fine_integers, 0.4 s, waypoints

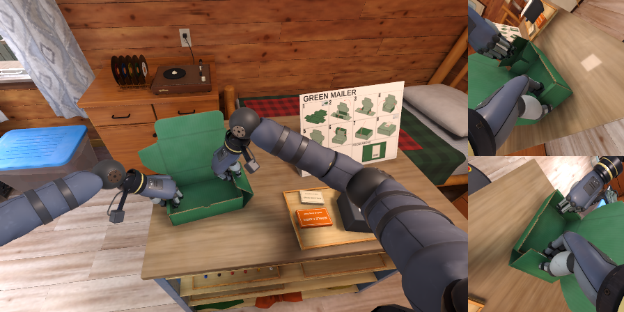R 532 -109 112, 16 -39 -91, 5 92 -39, 0, tips 13 35 126, 21 49 123, 4 51 125, -13 54 123, -27 55 111. L 522 106 39, 15 1 -99, 1 100 1, 3, tips 15 -40 125, 23 -59 124, 6 -57 123, -10 -44 55, -22 -42 51. Base. Head -12 46. Camera 125 -19 633, 68 -15 -72, -22 -98 0
53178,-10865,11171,271,29146,-5933,25,1340,3468,12586,2093,4886,12335,355,5099,12462,-1297,5372,12275,-2661,5472,11057,52189,10593,3890,199,29862,205,338,1515,-3965,12471,2342,-5863,12446,569,-5743,12349,-987,-4359,5538,-2201,-4175,5102,0,0,0,-2181,8027

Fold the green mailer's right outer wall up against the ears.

53829,-12546,11671,414,29702,-2648,587,1365,3180,12572,2104,5279,12335,410,5497,12479,-1271,5770,12318,-2520,5624,10936,52018,10808,2713,208,30031,249,41,1906,-7353,10771,2151,-4646,12011,517,-4544,11868,-991,-4244,5578,-2121,-4082,5197,-10,-1,3,-2188,8026
